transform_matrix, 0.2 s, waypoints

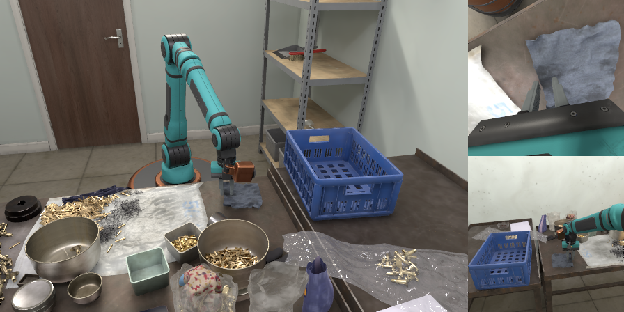R 685 166 784, 0 0 -100, 17 99 0, 24. Camera 1737 -24 1511, -86 18 -47, 20 98 1
matrix: -0.985 0.171 0.001 0.685 0.171 0.985 0.001 0.166 -0.001 0.001 -1.000 0.784; gripper: 0.024

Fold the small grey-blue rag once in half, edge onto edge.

matrix: -0.985 0.170 0.002 0.685 0.170 0.985 0.000 0.165 -0.002 0.000 -1.000 0.771
